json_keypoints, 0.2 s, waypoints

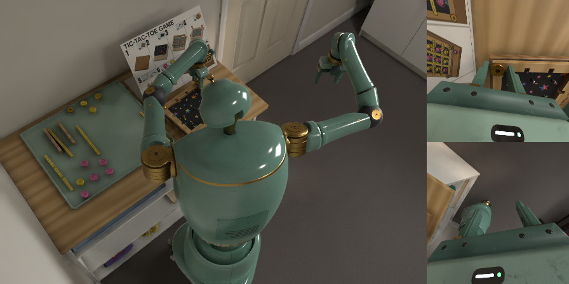R 405 -510 203, 0 0 -100, -17 -99 0, 75. L 619 -5 55, 1 -1 -100, -94 -33 -1, 39. Base. Camera -499 257 1386, 50 -17 -85, -23 -97 5
{"right": {"points": [404.4, -509.6, 323.4, 413.0, -462.7, 203.5, 396.8, -556.6, 203.4]}, "left": {"points": [617.8, -4.4, 175.4, 591.3, -15.1, 55.1, 647.3, 4.6, 55.7]}, "base": [0.0, 0.0, 0.000]}

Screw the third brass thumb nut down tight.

{"right": {"points": [404.3, -509.4, 323.6, 412.9, -462.5, 203.6, 396.8, -556.3, 203.6]}, "left": {"points": [618.5, -3.5, 175.8, 593.9, -13.7, 55.5, 646.1, 4.8, 56.0]}, "base": [0.0, 0.1, 0.000]}
